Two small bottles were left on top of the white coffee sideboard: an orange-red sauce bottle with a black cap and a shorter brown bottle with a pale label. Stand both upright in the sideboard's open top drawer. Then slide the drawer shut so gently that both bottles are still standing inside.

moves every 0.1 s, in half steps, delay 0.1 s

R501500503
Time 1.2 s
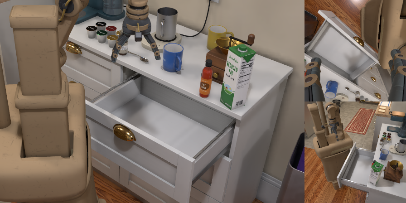C535 R499655531500600500401500489106t500437622i510562623m490562623e454622547

R505502508498496499500
R510506514496488500500
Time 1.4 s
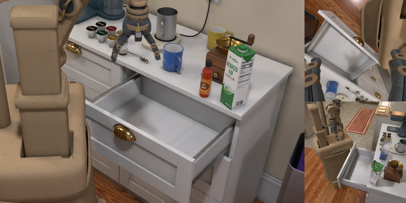C535 R499655531500600500401500488106t500437622i510562623m490562623e454622547

R517510522496480500500t500502501i500498501m500498501
R521516530494474499500t500507503i500495502m500495502
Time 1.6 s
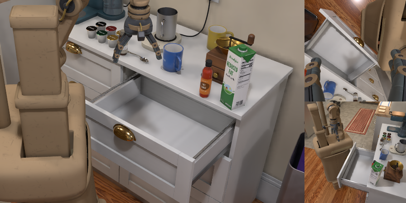C535 R501656532500600498402500482106t500437622i510562623m490562623e454622547

R525518535490470496500t500502500i500499500m500499500
R528518539490468496500t500507503i500495502m500495502
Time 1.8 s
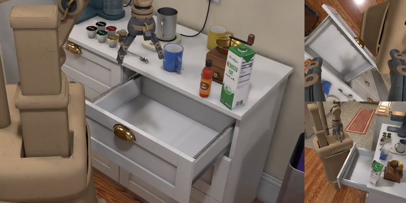C535 R503658536501600495404500472106t500440624i510560624m490560624e454622549

R528518539490468496500t500498498i500500499m500500499
R529518537492466495500t500502501i500498501m500498501
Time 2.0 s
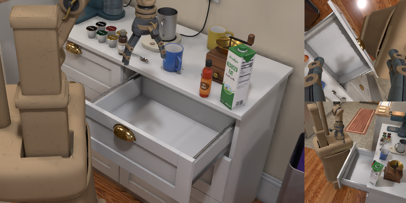C535 R506660540503600491408499460103t500442624i510559625m490559625e455622551

R529520537493466493500t500509502i500493502m500493502
R530520540493468493500t500501499i500498499m500498499
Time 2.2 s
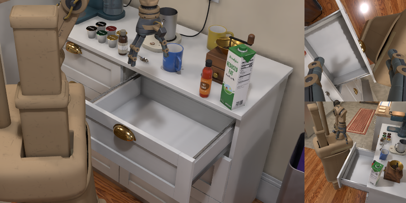C535 R510663543506599488415499448102t500441624i510558625m490558625e455623552

R530520540493468493500i500500498m500500498
R530520540494466491500t500497497i500502498m500502498
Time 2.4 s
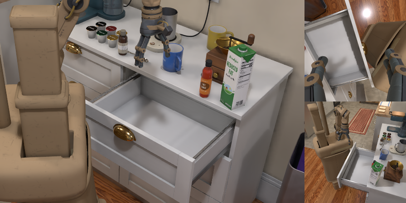C535 R513665548510599486422499438094t500446625i510554625m490554625e456623554

R531520541494466491500t500500498i500499498m500499498
R531520541494468491500t500503500i500498500m500498500
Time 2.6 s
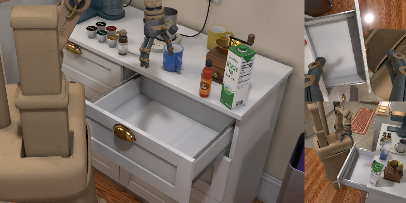C535 R517667552515598485431499428098t500443623i510556624m490556624e456623556

R531520541495468490500t500512502i500491502m500491502
R531522541495468490500t500503500i500497500m500497500
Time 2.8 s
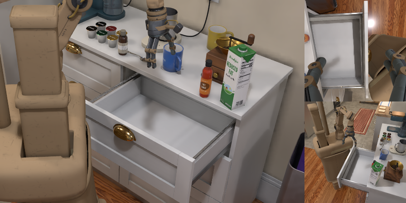C535 R520670556519597484440499420094t500445623i510554623m490554623e457623557

R531522541496468488500t500503500i500498500m500498500
R533522542496468488500t500509501i500493501m500493501
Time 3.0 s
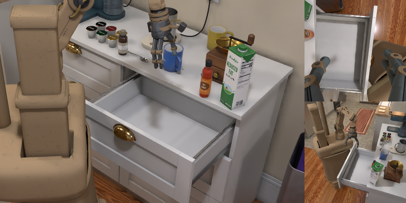C535 R524672561525596485451499413085t500450624i510550624m490550624e458624559

R533522542496466488500t500500499i500499499m500499499
R535522543497466486500t500502500i500498500m500498500
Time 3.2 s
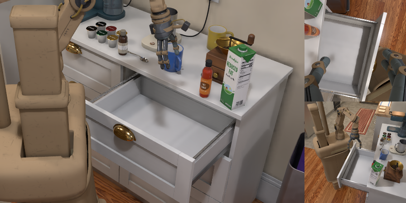C535 R527674564529595486459499409085t500451624i510550624m490550624e458624560

R534524544499468487500t500507500i500493500m500493500
R535524543499468487500t500500499i500499499m500499499
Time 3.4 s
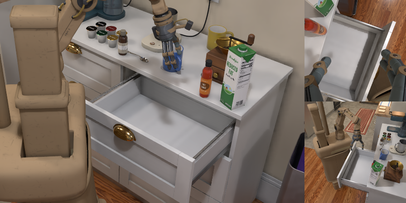C535 R532677570537592490474499403081t500453623i510548624m490548624e459625561

R535524543499468487500t500501500i500499500m500499500
R535524543500468486500t500509499i500493500m500493500
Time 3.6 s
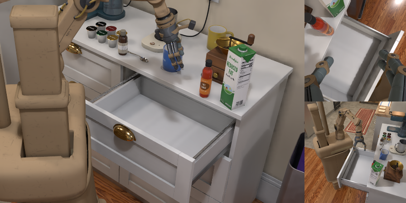C535 R536680574542591494486499401074t500456623i510544624m490544624e461626563

R536524544502468485500t500498499i500501499m500501499
R538524545501468487500t500506500i500495500m500495500
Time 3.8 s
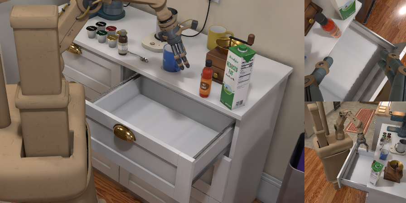C535 R540683579547588499498500400069t500459623i510543624m490543624e462627564

R538524545501468487500t500497499i500501499m500501499
R536526544504468486500t500503500i500497500m500497500
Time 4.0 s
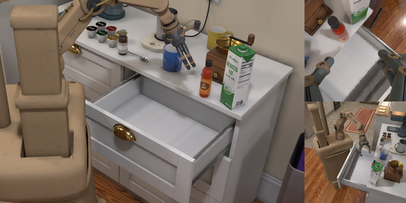C535 R544686584551586505511499401069t500459623i510542624m490542624e465629565

R532522539504472486500t500509499i500492500m500492500
R526516530502478489500t500501500i500499500m500499500
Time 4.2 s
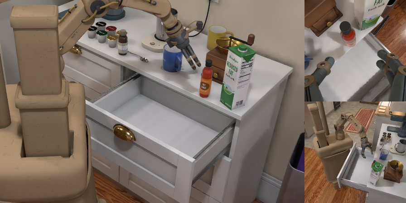C535 R547688588553584511520500402068t500459623i510542623m490542623e467631566

R517510518501486494500t500506500i500495500m500495500
R507504507502494497500t500495500i500503500m500503500
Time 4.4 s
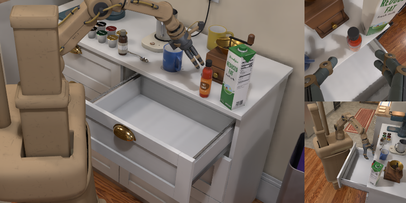C535 R551690592555582516529499404060t500463623i510538624m490538624e469633567

hold
hold
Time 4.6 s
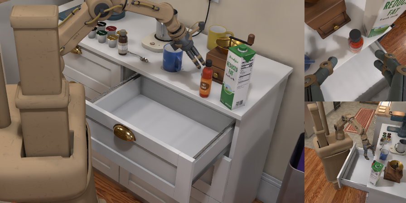C535 R551690593556581518531500405061t500462623i510538624m490538624e470634567

R502502501
R511514505
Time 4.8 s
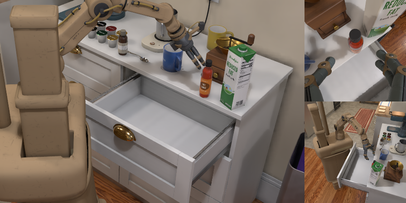C535 R551690592556581518531500405066t500459622i510540624m490540624e470634566

R522530509
R535544512
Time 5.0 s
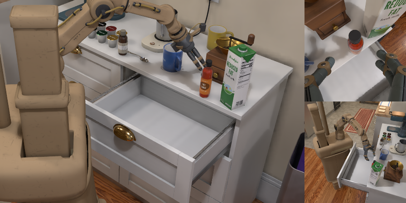C535 R553693593556581518531500405067t500459622i510540624m490540624e471635567

R541552514
R535548512
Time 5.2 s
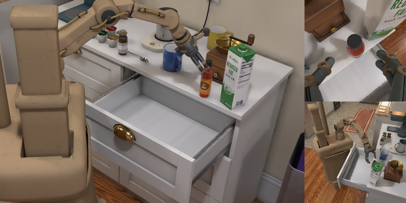C535 R557698594555581518531500405067t500459622i510540624m490540624e475640568

R527540510t500504500i500498500m500498500
R519528507t500509500i500493500m500493500
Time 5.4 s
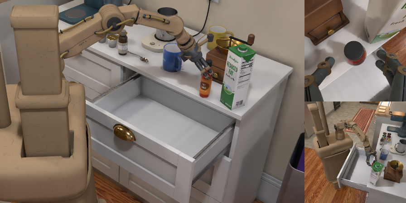C535 R561703595555581518531500405067t500459622i510540624m490540624e479646569

R513518506t500512500i500489500m500489500
R507508504i500489500m500489500
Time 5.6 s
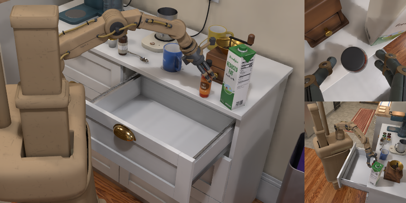C535 R563706596556581518531500405058t500464623i510537624m490537624e481650570

R501502503t500510500i500488500m500488500
Rt500511500i500488500m500488500
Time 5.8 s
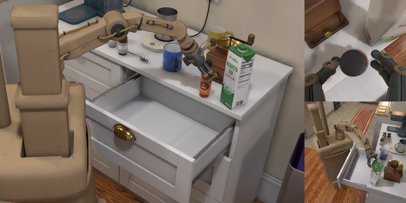C535 R564707596556581518531500405046t500470623i510530624m490530624e482651570

Rt500506499i500495499m500495499
Rt500514496i500490497m500490497
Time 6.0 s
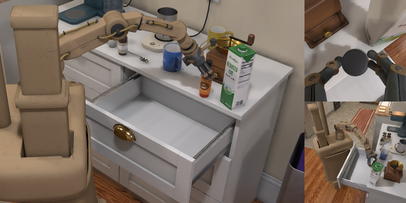C535 R564707596556581518531500405035t500475623i510524624m490525624e482651570

Rt500521492i500486495m500483495
Rt500523491i500484495m500482494
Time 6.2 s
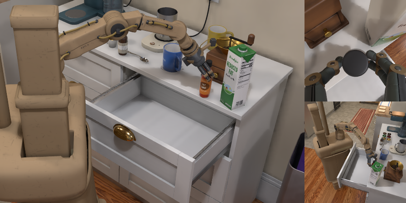C535 R564707596556581518531500405033t500476622i510523623m490525623e482651570

R499496502t500520493i500486496m500482495
R497480501t500516495i500489497m500485496
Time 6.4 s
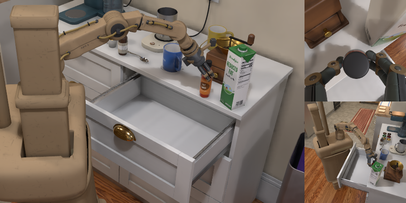C535 R564707596556581518531500405032t500477622i510522623m490525623e482651570

R497462498500502500500
R493450493
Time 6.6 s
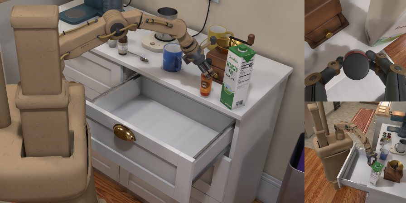C535 R563704596556581518530500405032t500477622i510522623m490525623e481650570

R489448488500502500500t500517494i500488497
R491466492t500520493i500486496m500483495
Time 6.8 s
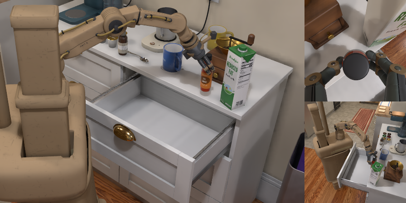C535 R562698595556581517530500404032t500477622i510522623m490525623e480648569

Rt500522492i500485496m500481495
Rt500523491i500484495m500480494
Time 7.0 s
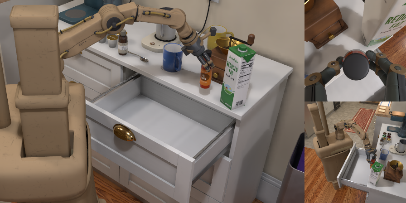C535 R562695594556581517529500404032t500477622i510522623m490525623e479645569

hold
Rt500522491
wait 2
R498498503
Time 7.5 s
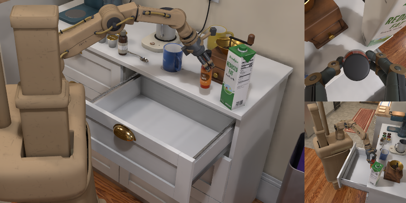C535 R562695594556581517529500404031t500477622i510522623m490525623e479645569

hold
hold
R499500502
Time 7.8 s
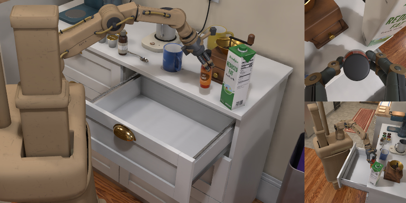C535 R562695594556581517529500404031t500477622i510522623m490525623e479645569

hold
R493508496
R483524482499502502500
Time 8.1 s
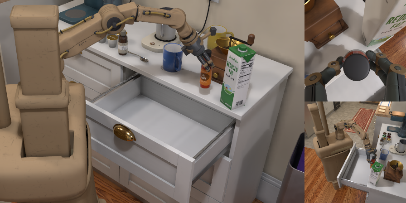C535 R562696594556581517529500404031t500477622i510522623m490525623e479645569

R472544469499506502500
R463562458498508503500
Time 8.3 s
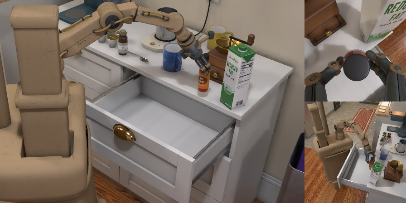C535 R559700591556581516528500404031t500477622i510522623m490525623e478643568

R460574454498508503500
R463582458500508504500
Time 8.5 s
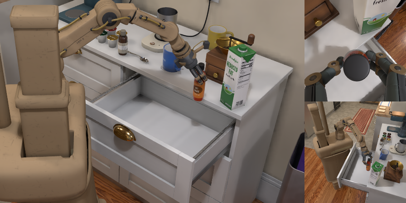C535 R555707586555582514525500403031t500478622i510522623m490525623e476640566

R467588465500508504500
R473592471498506503500
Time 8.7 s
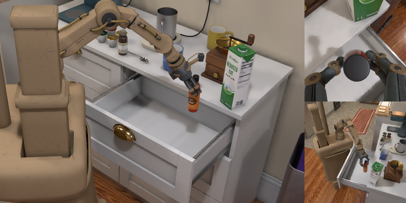C535 R551717581555583513522500402031t500478622i510522623m490525623e476640565

R480590478498504503500
R489584488
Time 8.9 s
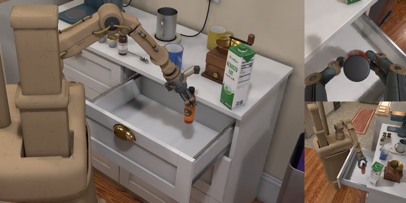C535 R548727578554583511520500402031t500478622i510522623m490525623e479643564

R493582493
R495582497499502502500
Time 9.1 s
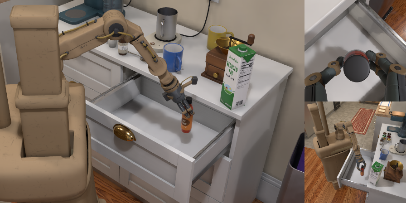C535 R548737577554584511520500402031t500478622i510522623m490525623e482648564

R498582499
R500564500
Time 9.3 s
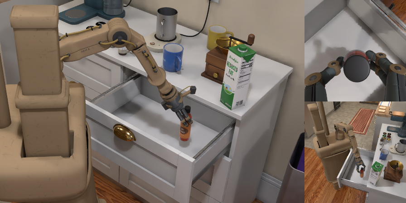C535 R547746577553584511519500402031t500478622i510522623m490525623e485654565

R497544501
R497528501
